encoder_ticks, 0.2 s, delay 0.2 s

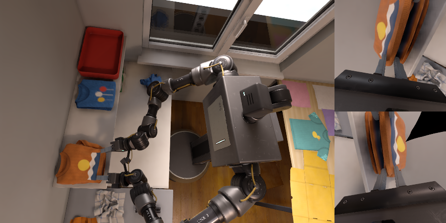R joints 50 4 -81 87 35 -70 -48, 656 48 379, 88 13 -45, 45 6 89, 22. L joints 88 32 -126 104 -1 -60 28, 672 181 378, 88 -10 -46, -45 5 -89, 22. Torso joints 945. Base. Camera 489 202 1434, -16 -32 -93, -99 8 14
2612,2095,1130,3038,2441,1251,1506,22,3044,2411,619,3236,2033,1368,2367,22,945,0,0,2048

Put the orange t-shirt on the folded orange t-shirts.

2637,2107,1065,3083,2507,1206,1503,22,3038,2433,625,3286,2055,1333,2334,22,944,0,0,2048
